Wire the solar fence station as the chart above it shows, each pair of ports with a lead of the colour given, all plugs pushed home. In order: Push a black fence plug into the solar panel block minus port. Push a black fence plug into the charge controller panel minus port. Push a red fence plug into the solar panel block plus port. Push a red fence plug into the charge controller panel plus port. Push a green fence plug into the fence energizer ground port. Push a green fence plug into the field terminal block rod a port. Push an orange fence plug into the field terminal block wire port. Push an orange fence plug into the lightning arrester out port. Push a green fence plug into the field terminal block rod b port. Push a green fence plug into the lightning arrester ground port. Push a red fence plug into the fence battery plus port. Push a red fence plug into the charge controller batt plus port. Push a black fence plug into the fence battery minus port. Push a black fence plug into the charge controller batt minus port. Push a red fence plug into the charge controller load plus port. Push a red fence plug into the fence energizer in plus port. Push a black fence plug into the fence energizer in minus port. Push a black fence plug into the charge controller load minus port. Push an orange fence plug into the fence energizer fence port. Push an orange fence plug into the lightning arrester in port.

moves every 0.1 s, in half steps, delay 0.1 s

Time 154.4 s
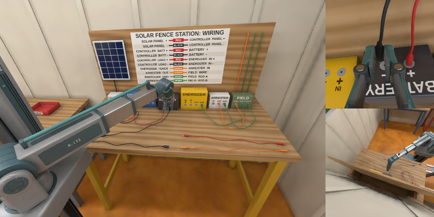C533 R505646479509593536403500525011e483595442

R504518529
hold
hold
hold
hold
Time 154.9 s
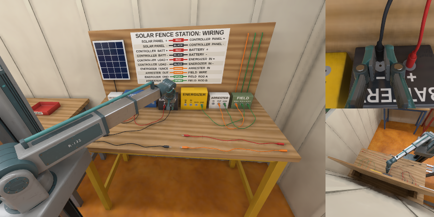C533 R506650487505593537401500512011e486598449

R500500506
R501498511
R503498515
R503498518
R503500518
R503500518
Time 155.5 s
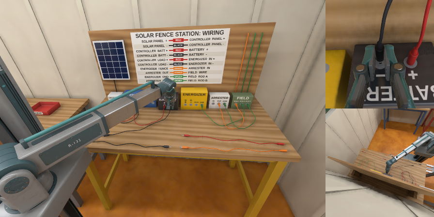C533 R507650490505593537401500512011e487598451

hold
hold
hold
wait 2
R502500510
R503502515
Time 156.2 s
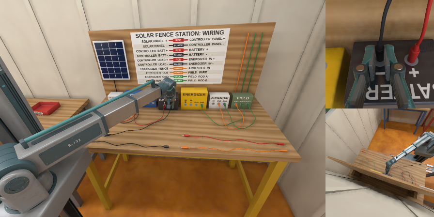C533 R507650491504593537401500512011e487598453

R505502522
R504502527503500500500
R504502527
R503502518503500500500
R502502507
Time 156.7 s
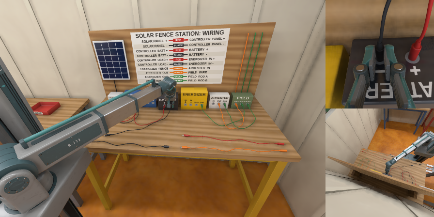C533 R507650493504593536401500512011e488598455

R500502497
R501500496
hold
R500500497
hold
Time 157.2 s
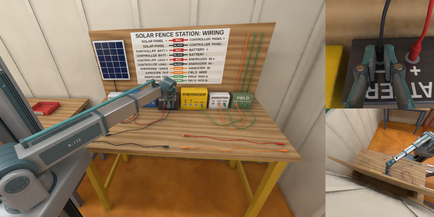C533 R507650493504593537401500512011e487598454

hold
R500500497500500500516
hold
hold
hold
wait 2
